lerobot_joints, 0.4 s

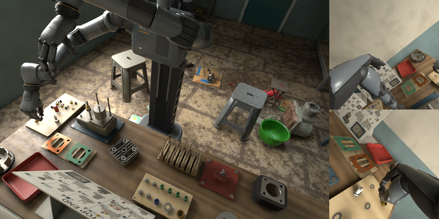R joints 18 60 -24 96 60 -53 3, 612 -361 64, -1 0 -100, 94 34 -1, 2, tips 15 32 123, 24 57 124, 6 45 64, -13 41 57. L joints 112 29 -65 64 -105 91 -122, 580 -112 455, 0 0 -100, -100 0 0, 96, tips 17 13 122, 29 -106 123, 6 -107 125, -18 -107 121. Torso joints 685. Base. Camera 947 400 832, -65 -24 -72, -43 90 9
{"right_j1.pos": 18.5, "right_j2.pos": 59.9, "right_j3.pos": -23.6, "right_j4.pos": 96.3, "right_j5.pos": 60.1, "right_j6.pos": -53.1, "right_j7.pos": 3.2, "right_grip.pos": 2, "right_thumb_x.pos": 15.0, "right_thumb_y.pos": 32.5, "right_thumb_z.pos": 122.8, "right_index_x.pos": 24.4, "right_index_y.pos": 57.5, "right_index_z.pos": 124.5, "right_middle_x.pos": 5.6, "right_middle_y.pos": 44.7, "right_middle_z.pos": 64.5, "right_ring_x.pos": -13.4, "right_ring_y.pos": 41.5, "right_ring_z.pos": 56.7, "left_j1.pos": 111.9, "left_j2.pos": 29.2, "left_j3.pos": -65.4, "left_j4.pos": 64.3, "left_j5.pos": -104.6, "left_j6.pos": 91.1, "left_j7.pos": -122.0, "left_grip.pos": 100, "left_thumb_x.pos": 16.8, "left_thumb_y.pos": 12.6, "left_thumb_z.pos": 122.0, "left_index_x.pos": 29.1, "left_index_y.pos": -106.0, "left_index_z.pos": 123.5, "left_middle_x.pos": 5.6, "left_middle_y.pos": -106.9, "left_middle_z.pos": 124.6, "left_ring_x.pos": -18.0, "left_ring_y.pos": -107.0, "left_ring_z.pos": 121.0, "t1.pos": 684.7, "forward.pos": 0.0, "left.pos": 0.0, "turn_left.pos": 0.0}

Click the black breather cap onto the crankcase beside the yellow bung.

{"right_j1.pos": 11.0, "right_j2.pos": 62.1, "right_j3.pos": -22.1, "right_j4.pos": 114.6, "right_j5.pos": 50.4, "right_j6.pos": -57.3, "right_j7.pos": 18.1, "right_grip.pos": 0, "right_thumb_x.pos": 19.7, "right_thumb_y.pos": 49.8, "right_thumb_z.pos": 117.1, "right_index_x.pos": 23.5, "right_index_y.pos": 40.7, "right_index_z.pos": 117.4, "right_middle_x.pos": 5.6, "right_middle_y.pos": 44.6, "right_middle_z.pos": 64.4, "right_ring_x.pos": -13.4, "right_ring_y.pos": 43.2, "right_ring_z.pos": 56.0, "left_j1.pos": 111.9, "left_j2.pos": 29.1, "left_j3.pos": -65.4, "left_j4.pos": 64.2, "left_j5.pos": -104.6, "left_j6.pos": 91.1, "left_j7.pos": -122.0, "left_grip.pos": 100, "left_thumb_x.pos": 16.8, "left_thumb_y.pos": 12.6, "left_thumb_z.pos": 122.0, "left_index_x.pos": 29.1, "left_index_y.pos": -106.0, "left_index_z.pos": 123.5, "left_middle_x.pos": 5.6, "left_middle_y.pos": -106.9, "left_middle_z.pos": 124.6, "left_ring_x.pos": -18.0, "left_ring_y.pos": -107.0, "left_ring_z.pos": 121.0, "t1.pos": 684.7, "forward.pos": 0.0, "left.pos": 0.0, "turn_left.pos": 0.0}
